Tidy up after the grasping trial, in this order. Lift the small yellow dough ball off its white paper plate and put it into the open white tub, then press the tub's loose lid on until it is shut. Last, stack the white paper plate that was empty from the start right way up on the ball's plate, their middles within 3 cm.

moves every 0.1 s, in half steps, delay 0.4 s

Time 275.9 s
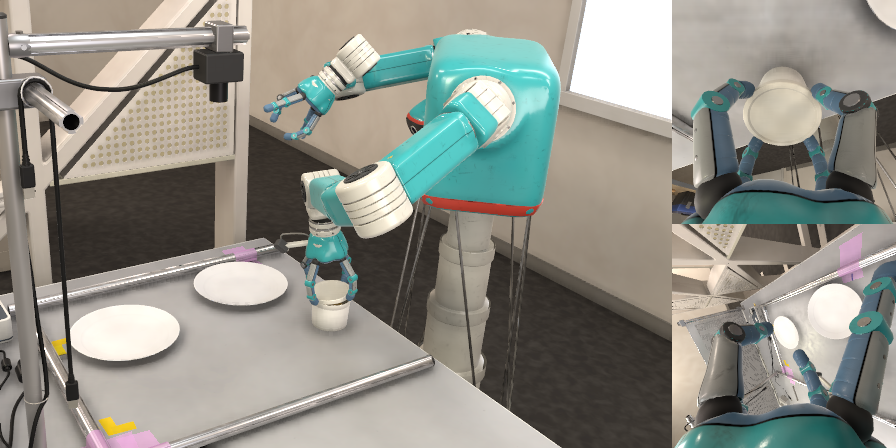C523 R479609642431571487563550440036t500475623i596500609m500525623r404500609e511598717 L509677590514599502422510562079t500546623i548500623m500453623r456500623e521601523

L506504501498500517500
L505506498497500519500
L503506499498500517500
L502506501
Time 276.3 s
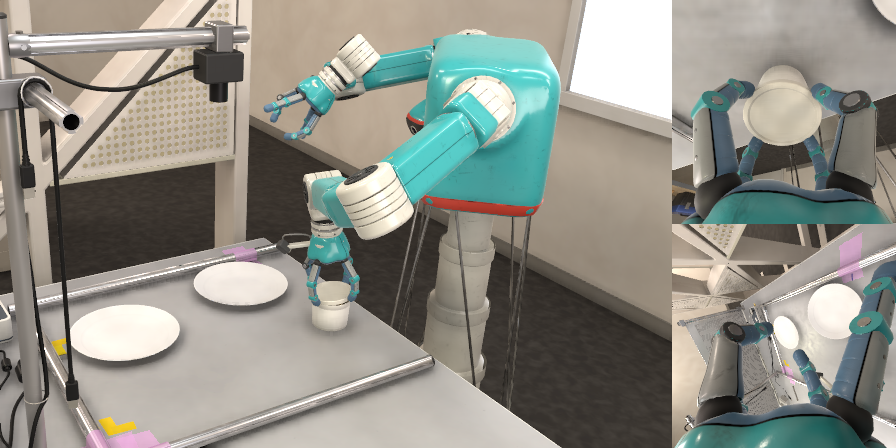C523 R479609642431571487563550440036t500475623i596500609m500525623r404500609e511598717 L510677590513599502422509562079t500546623i548500623m500454623r456500623e521601523

L502504501
hold
hold
L501508498
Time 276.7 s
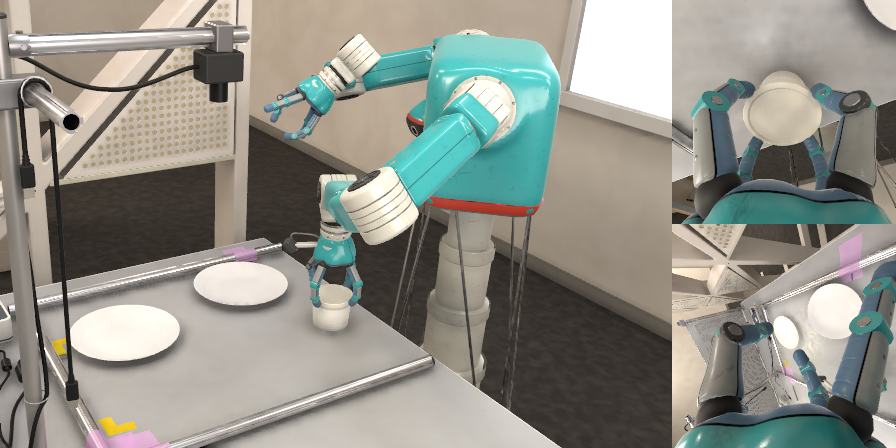C523 R479609642431571487563550440036t500475623i596500609m500525623r404500609e511598717 L510679590501600501421500562079t500546623i548500623m500454623r456500623e523603522

L501512498
L501516498
L500518500
L501518498
L501516498
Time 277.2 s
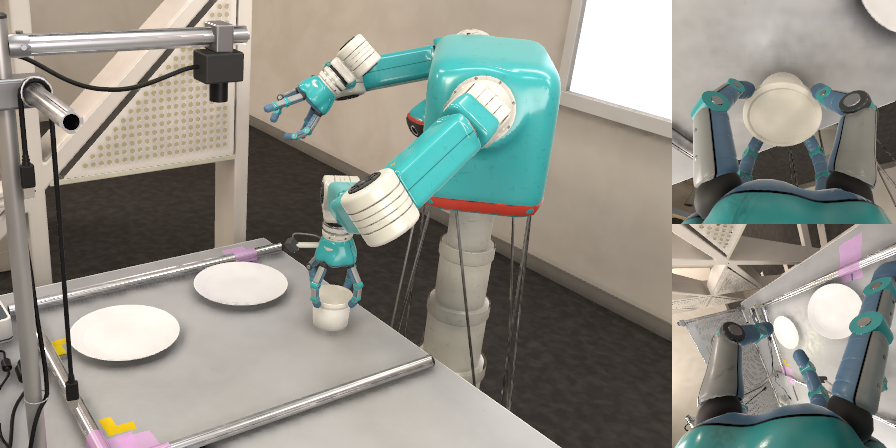C523 R479609642431571487563550440036t500475623i596500609m500525623r404500609e511598717 L510679590500600501421500562079t500546623i548500623m500454623r456500623e523604522

L501506498
L501496498
L501490498
L501484498
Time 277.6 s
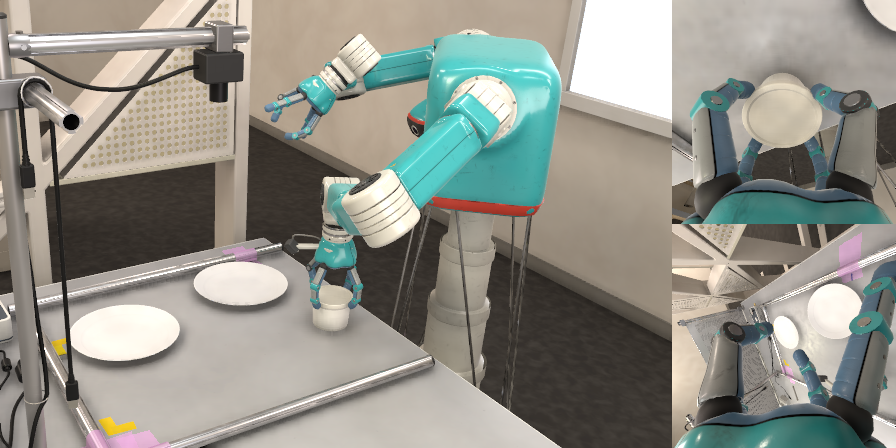C523 R479609642430571487563550440036t500475623i596500609m500525623r404500609e511598717 L510680590500600501421499562079t500545623i548500622m500453623r456500623e523604523

L502484501
L502490501
hold
hold
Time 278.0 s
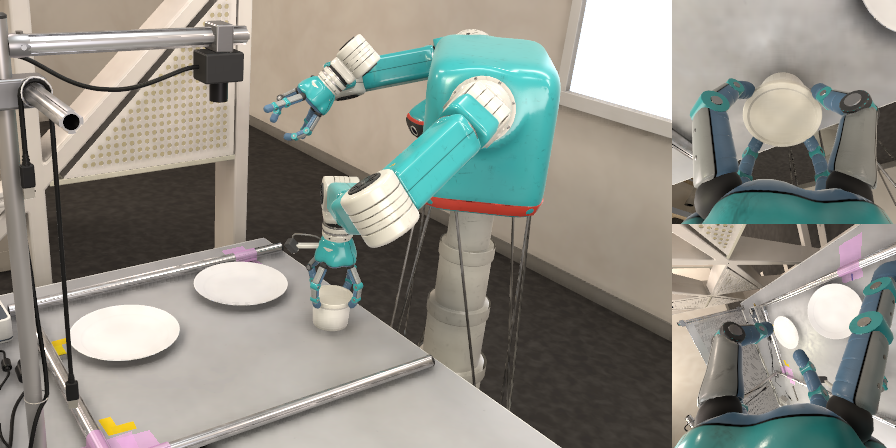C523 R479609642431571487563550440036t500475623i596500609m500525623r404500609e511598717 L511679590500600501421500562079t500546623i548500623m500454623r456500623e523604522

hold
L502504501
L500512500
hold
L501500498
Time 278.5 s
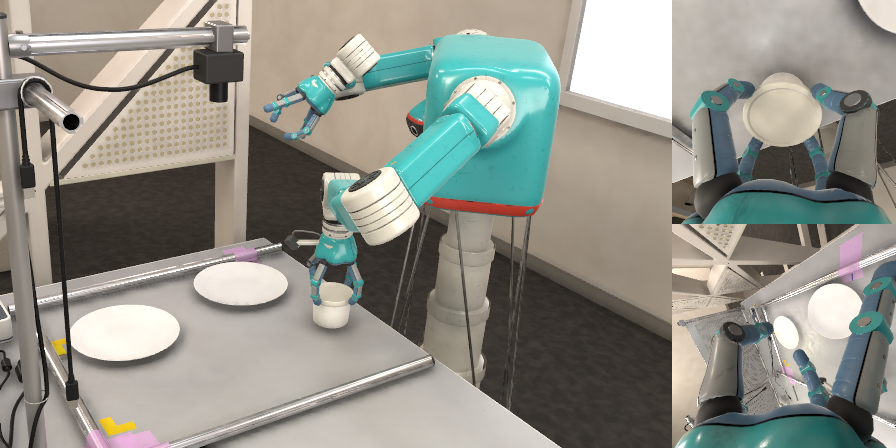C523 R479609642431571487563550440036t500475623i596500609m500525623r404500609e511598717 L511678590500600501421500562079t500546623i548500623m500454623r456500623e523603522

hold
hold
Lt500478496i472500497m500532494r528500495
Lt500491502i487500502m500521500r508500501
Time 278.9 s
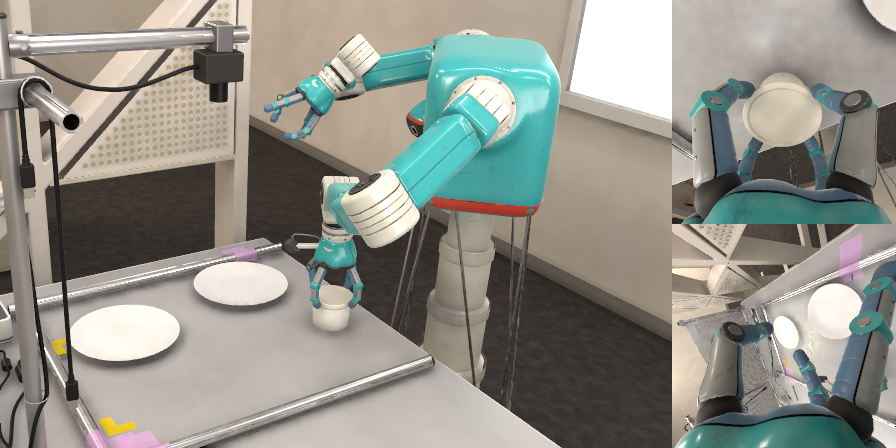C523 R479609642431571487563550440036t500475623i596500609m500525623r404500609e511598717 L510679590500600501421500562079t500546623i548500623m500454623r456500623e523604522

Lt500508504i519500501m500501504r479500502
L502500501t500523501i538500492m500483502r460500493
Lt500522499i542500487m500477499r452500484
Lt500516498r470500487
Lt500508498m500486497r486500491
Lt500505498i508500494r493500495
Li506500495r495500496
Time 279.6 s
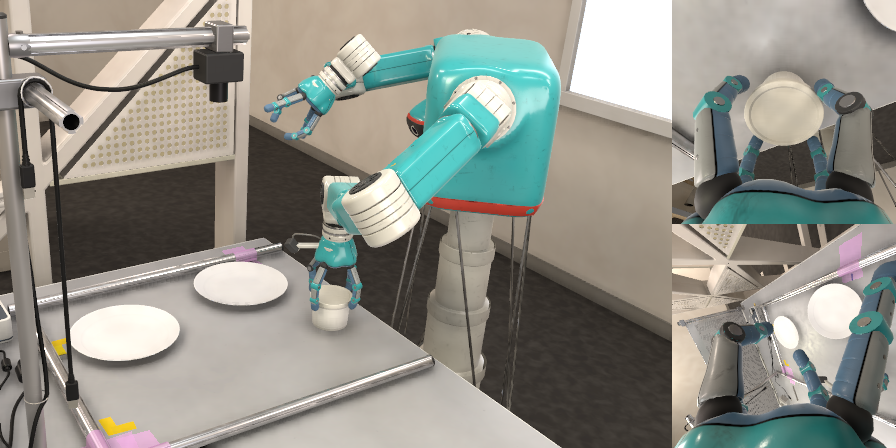C523 R479609642431571487563550440036t500475623i596500609m500525623r404500609e511598717 L511679590500600501421500562090t500555626i563500625m500451626r439500625e523604522

L501486498t500501500r496500497
L501464498
L489448499504504504500
L469442500517514511500
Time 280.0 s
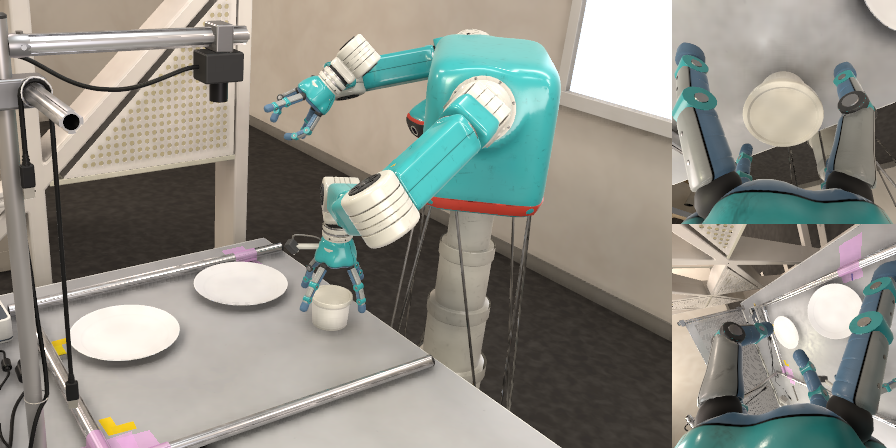C523 R479609642431571487563550440036t500475623i596500609m500525623r404500609e511598717 L511680590500600501421500562126t500572624i592500612m500429624r408500612e523604523

L449454499526522515500t500491500m500508500
L436474499530526520500t500488500m500512500e528448471
L431490499534528522500m500511499
L431496499537530521500t500492499m500510499
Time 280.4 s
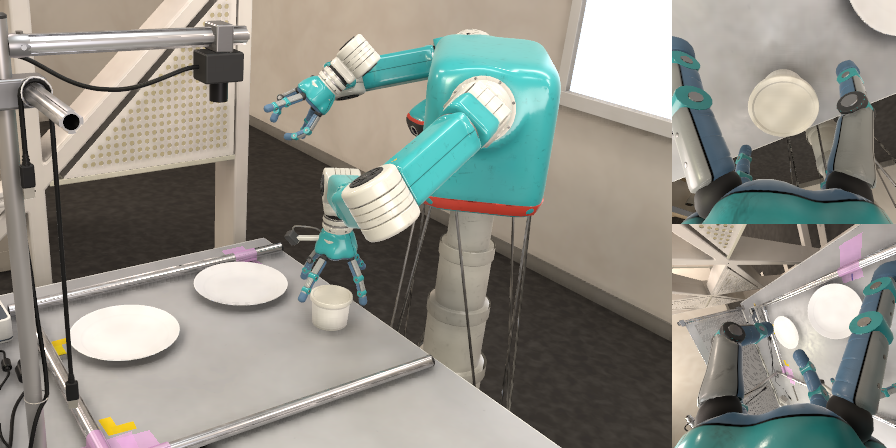C523 R479609642431571487563550440036t500475623i596500609m500525623r404500609e511598717 L509674590499600502422498563126t500573623i596500608m500427623r404500609e523600521

L434498498537530521500t500494499m500511499
L434502498536530522500t500494500m500512500
L436508499534528522500t500494500m500513500
L442514500532526521500t500493500m500513500
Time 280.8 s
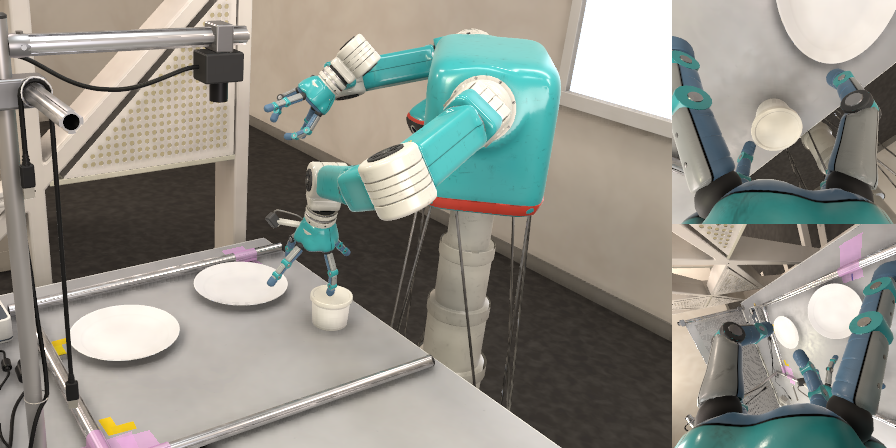C523 R479609642431571487563550440036t500475623i596500609m500525623r404500609e511598717 L496668590488596525437474573111t500562624i596500608m500438624r404500609e528590516

L445520499532526521500t500493500m500512500e508562506
L446526500530526520500t500492500m500511500e511590514
L453530501530524520500t500492500m500505500e511598523
L464526500525518517500t500492500m500505500
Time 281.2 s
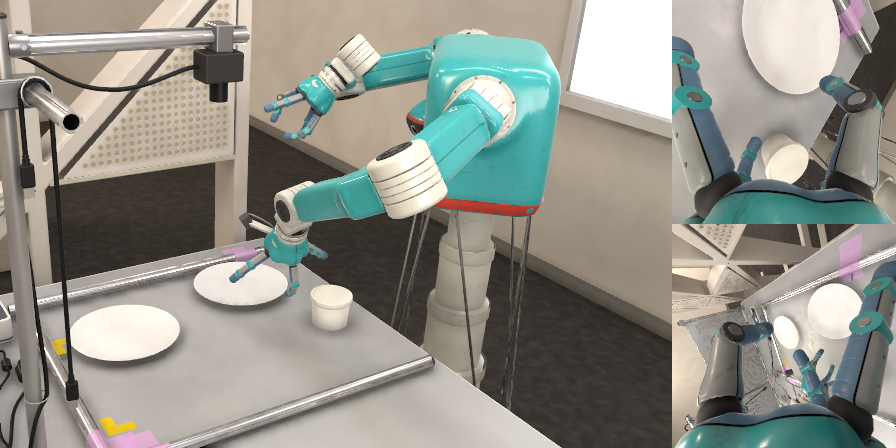C523 R479609642431571487563550440036t500475623i596500609m500525623r404500609e511598717 L481669591483584552459446574090t500555623i596500608m500451623r404500609e531589514

L478518500516512513500t500489500
L490508502508506506500t500497499i499500501m500506499
Lt500489497i497500503m500518495r502500502
Lt500498500i500500501m500502500r500500499
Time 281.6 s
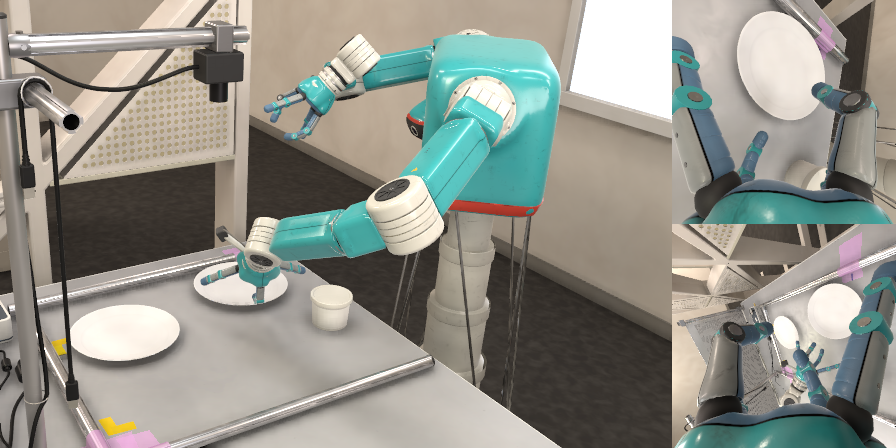C523 R479609642431571487563550440036t500475623i596500609m500525623r404500609e511598717 L469675591484568572481426565068t500545623i596500608m500464623r404500609e532606518

Lt500491499i498500502m500509498r501500501
L502500501t500501501i501500499m500491502r499500499
L502516505t500501501r497500498
L503532513r498500498
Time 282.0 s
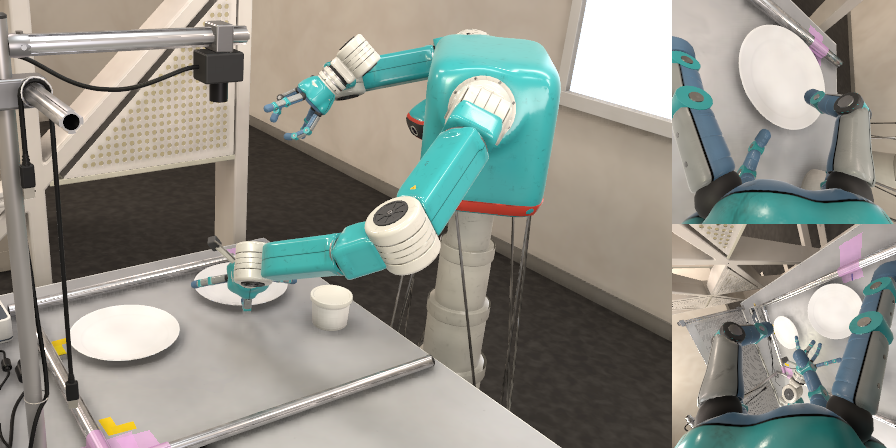C523 R479609642431571487563550440036t500475623i596500609m500525623r404500609e511598717 L466678591485561578488421560053t500536622i596500609m500471622r404500609e532614521

L504538520i502500498m500496501
L501534521
L500520522
L499506524
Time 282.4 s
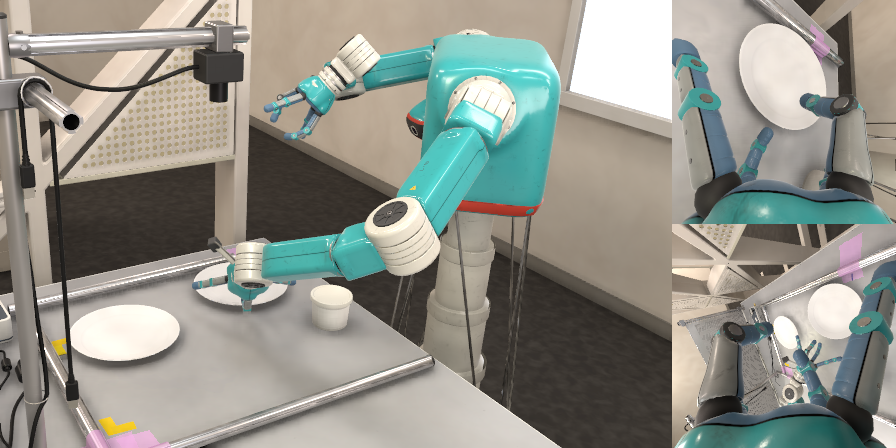C523 R479609642431571487563550440036t500475623i596500609m500525623r404500609e511598717 L466680591484561578488421560049t500532623i594500610m500470622r405500610e532615521

L498500526i503500497
L497498523m500497501
L499498515500502500500m500496501
hold
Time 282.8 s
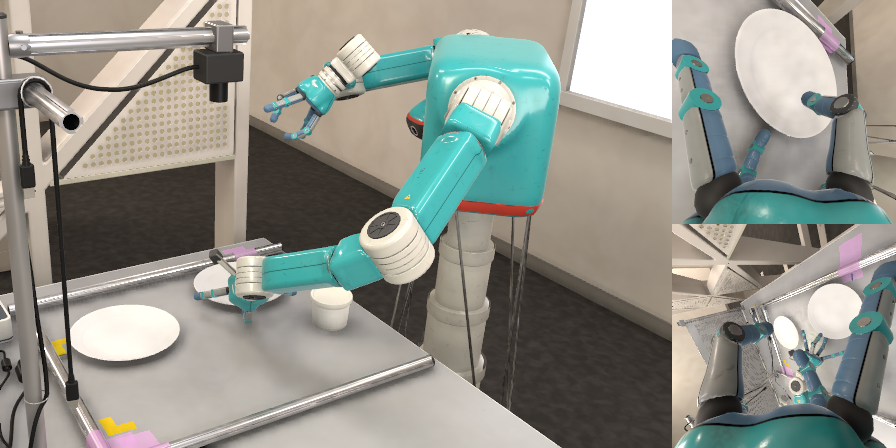C523 R479609642431571487563550440036t500475623i596500609m500525623r404500609e511598717 L466687596484561578488421560052t500534623i594500610m500468623r404500609e531620525

Lm500495501
Lt500499500i502500498m500498501
Lt500495500m500504500
Lt500495500m500505500
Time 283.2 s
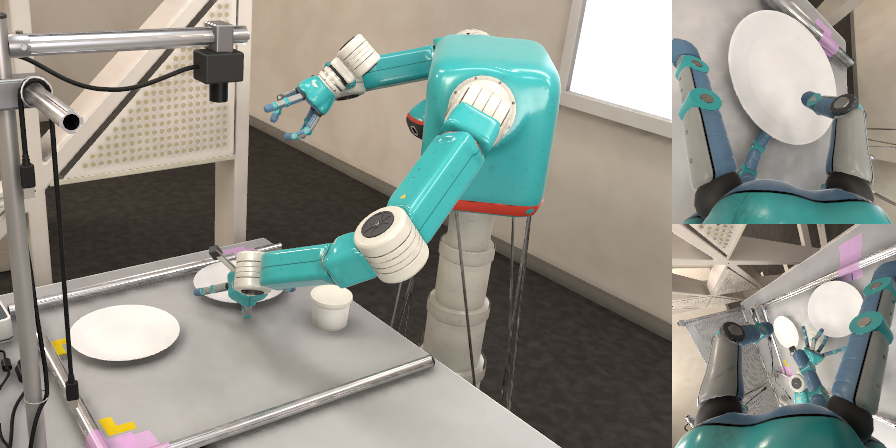C523 R479609642431571487563550440036t500475623i596500609m500525623r404500609e511598717 L466687600485562577488421560052t500534623i594500610m500469623r404500608e529621527

Lt500495500m500505500
Lt500495500m500505500
Lt500495500m500505500
Lt500495500m500506500
Lt500495500m500506500
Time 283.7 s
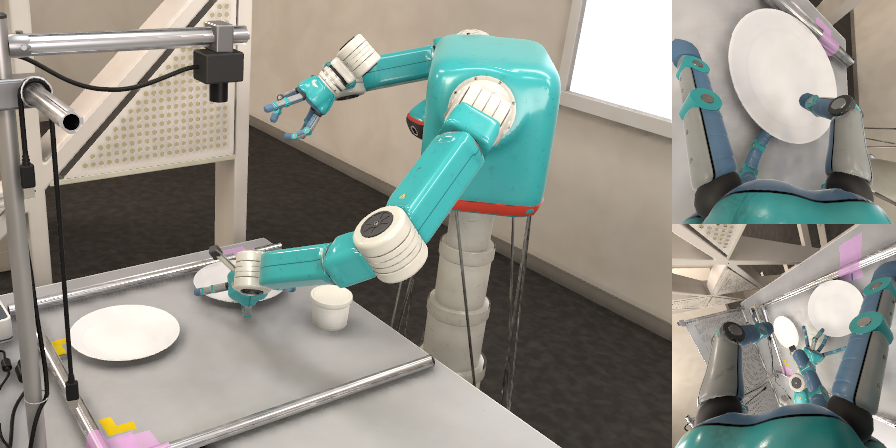C523 R479609642431571487563550440036t500475623i596500609m500525623r404500609e511598717 L466687600485562577488421561046t500530623i594500611m500471623r404500608e529621527

Lt500495500m500506500
Lt500495500m500506500
Lt500495500m500506500
Lt500495500m500506500
